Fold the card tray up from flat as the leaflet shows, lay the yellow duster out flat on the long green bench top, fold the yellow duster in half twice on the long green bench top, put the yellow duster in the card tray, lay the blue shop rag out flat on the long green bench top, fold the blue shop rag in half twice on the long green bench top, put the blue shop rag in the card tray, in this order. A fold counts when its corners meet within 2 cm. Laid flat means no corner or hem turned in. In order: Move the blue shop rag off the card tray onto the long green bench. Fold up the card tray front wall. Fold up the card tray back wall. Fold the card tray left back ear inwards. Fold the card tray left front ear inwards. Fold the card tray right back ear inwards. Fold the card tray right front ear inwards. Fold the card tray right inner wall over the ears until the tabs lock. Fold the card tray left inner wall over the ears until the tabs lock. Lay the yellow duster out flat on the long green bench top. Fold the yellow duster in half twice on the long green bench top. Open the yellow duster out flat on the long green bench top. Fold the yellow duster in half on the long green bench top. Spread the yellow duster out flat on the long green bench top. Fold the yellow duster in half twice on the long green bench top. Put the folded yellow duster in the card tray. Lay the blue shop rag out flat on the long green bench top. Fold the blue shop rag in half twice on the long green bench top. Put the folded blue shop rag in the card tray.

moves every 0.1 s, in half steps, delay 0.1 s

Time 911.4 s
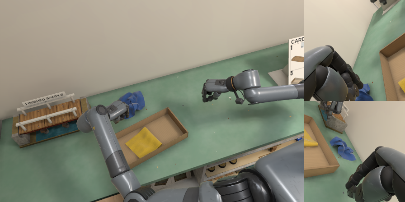C550 R547714427476597509410474535000t515541623i524549624m506545563r486543556e669691412 L454719413513592537433535434000t523456581i524452624m506456575r487460567e478699309

L514500564499476519500
L515500563499476519500
L513500557499480519500
L511502552499482517500
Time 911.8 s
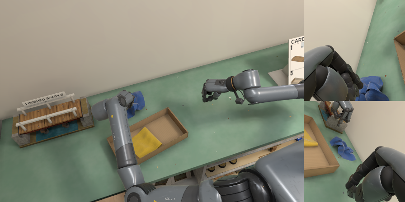C550 R547714427476597509410474535000t515541623i524549624m506545563r486543556e669691412 L457719427494593536441525424000t523456581i524452624m506456575r487460567e478700313

L508502542501484513500
L505502530500488511500
L502500516
L500500504
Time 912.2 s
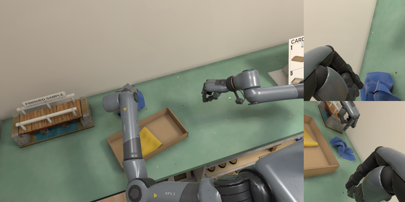C550 R547714427476597509410474535000t515541623i524549624m506545563r486543556e669691412 L458719435482592534447520418000t523456581i524452624m506456575r487460567e479699318

hold
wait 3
Lt500500507i501492502
Lt498508528i503473505
Lt495532542i504455502
